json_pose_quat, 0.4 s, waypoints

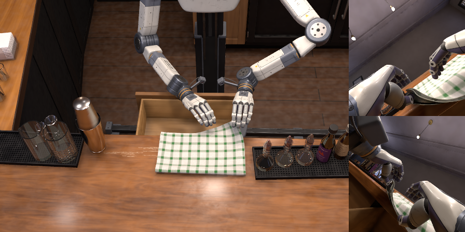R 605 11 1069, 69 47 -56, 46 31 83, 55, tips 15 12 124, 21 81 125, 4 82 125, -13 82 121, -27 85 109. L 640 111 1106, 82 -12 -56, -55 9 -83, 30, tips 15 -24 124, 21 -69 125, 4 -70 125, -12 -70 122, -27 -72 109. Base. Camera 1639 40 2453, -61 -10 -79, -7 100 -7
{"right": {"position": [0.605, 0.011, 1.069], "rotation": [0.220, 0.412, 0.780, 0.416], "gripper": 0.055, "thumb": [0.015, 0.012, 0.124], "index": [0.021, 0.081, 0.125], "middle": [0.004, 0.082, 0.125], "ring": [-0.013, 0.082, 0.121], "little": [-0.027, 0.085, 0.109]}, "left": {"position": [0.640, 0.111, 1.106], "rotation": [0.308, -0.574, 0.671, -0.355], "gripper": 0.030, "thumb": [0.015, -0.024, 0.124], "index": [0.021, -0.069, 0.125], "middle": [0.004, -0.070, 0.125], "ring": [-0.012, -0.070, 0.122], "little": [-0.027, -0.072, 0.109]}, "base": [0.000, 0.000, 0.000]}

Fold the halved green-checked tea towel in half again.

{"right": {"thumb": [0.015, 0.011, 0.124], "ring": [-0.012, 0.083, 0.121]}, "left": {"position": [0.632, 0.126, 1.086], "rotation": [0.307, -0.574, 0.671, -0.355], "thumb": [0.015, -0.023, 0.124], "ring": [-0.012, -0.069, 0.122], "little": [-0.027, -0.071, 0.109]}}
